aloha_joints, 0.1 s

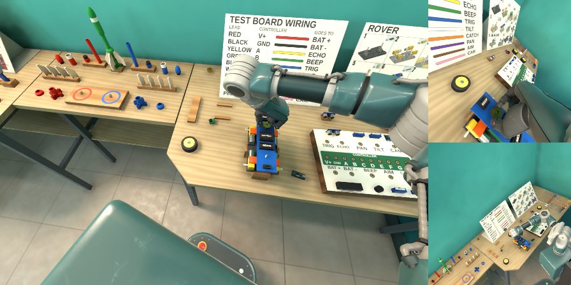R joints 92 4 -104 91 70 -107 143, 510 57 878, -1 -1 -100, 54 -84 0, 11, tips 15 29 124, 15 66 126, 7 45 63, -10 43 56, -22 42 51. Torso joints 643. Base. Head 28 58. Camera 114 32 1349, 46 25 -85, 48 -88 0
[1.609, 0.071, -1.818, 1.591, 1.226, -1.859, 2.497, 0.12, 0.015, 0.029, 0.124, 0.015, 0.066, 0.126, 0.007, 0.045, 0.063, -0.010, 0.043, 0.056, -0.022, 0.042, 0.051, 0.643, 0.000, 0.000, 0.000, 0.495, 1.017]

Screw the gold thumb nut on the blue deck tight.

[1.668, 0.170, -1.867, 1.779, 1.081, -1.667, 2.207, 0.13, 0.015, 0.028, 0.124, 0.015, 0.067, 0.126, 0.007, 0.045, 0.063, -0.010, 0.042, 0.056, -0.022, 0.042, 0.051, 0.644, 0.000, 0.000, 0.000, 0.496, 1.017]
